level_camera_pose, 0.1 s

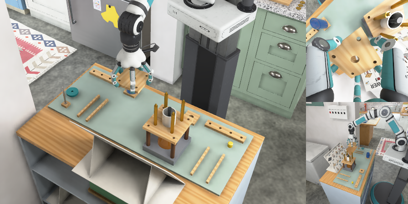R -66 1010 1123, -1 100 0, -49 -1 -87, 111, tips 0 -69 146, 60 -20 146, 34 50 147, -35 50 147, -60 -20 146. Base. Camera 1333, 1 71 70, 100 -2 0
R483753531499600500451499413111t500500500i500500500m500500500r500500500l500500500 B500500500

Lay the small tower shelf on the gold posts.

R491752526499600500451500413096t500519499i475507497m502478498r497480498l525506497
